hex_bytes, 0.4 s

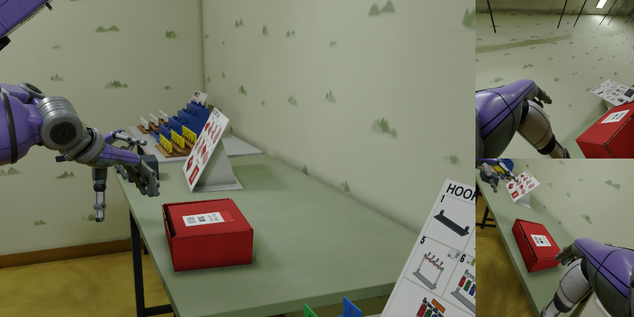R -225 302 1033, 11 98 14, 60 -18 78, 96, tips 15 -12 123, 21 106 124, 4 107 125, -13 107 122. L -294 320 1510, 77 57 -29, -54 82 20, 71, tips 15 11 123, 15 -106 124, 6 -44 74, -10 -40 66. Base. Camera 1305, -1 21 98, 100 3 0

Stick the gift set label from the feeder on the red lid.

8008008008008008000008008008008008008008008008008008008007EA8017EC800800800417800800800800800800800800800800800800800800800
